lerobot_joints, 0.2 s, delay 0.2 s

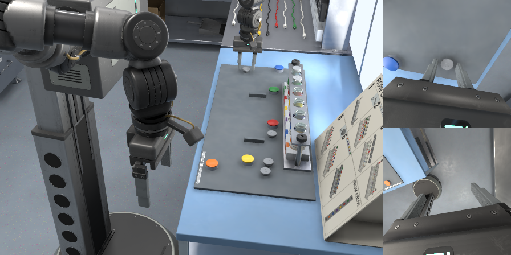R joints -18 125 19 117 -71 27 133, 394 -487 319, 0 0 -100, 0 -100 0, 110. L joints 93 75 -124 100 -60 -4 -147, 387 551 32, 0 0 -100, -99 -15 0, 43. Torso joints 812. Base. Camera 651 -1112 915, -23 78 -58, 96 28 0
{"right_j1.pos": -18.2, "right_j2.pos": 124.5, "right_j3.pos": 18.6, "right_j4.pos": 117.4, "right_j5.pos": -71.0, "right_j6.pos": 27.2, "right_j7.pos": 133.3, "right_grip.pos": 100, "left_j1.pos": 93.2, "left_j2.pos": 74.6, "left_j3.pos": -123.6, "left_j4.pos": 100.2, "left_j5.pos": -59.6, "left_j6.pos": -4.4, "left_j7.pos": -147.4, "left_grip.pos": 39, "t1.pos": 811.7, "forward.pos": 0.0, "left.pos": 0.0, "turn_left.pos": 0.0}

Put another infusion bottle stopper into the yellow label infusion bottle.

{"right_j1.pos": -18.2, "right_j2.pos": 124.5, "right_j3.pos": 18.6, "right_j4.pos": 117.4, "right_j5.pos": -71.0, "right_j6.pos": 27.2, "right_j7.pos": 133.3, "right_grip.pos": 100, "left_j1.pos": 93.2, "left_j2.pos": 74.6, "left_j3.pos": -123.6, "left_j4.pos": 100.2, "left_j5.pos": -59.6, "left_j6.pos": -4.4, "left_j7.pos": -147.4, "left_grip.pos": 18, "t1.pos": 811.7, "forward.pos": 0.0, "left.pos": 0.0, "turn_left.pos": 0.0}
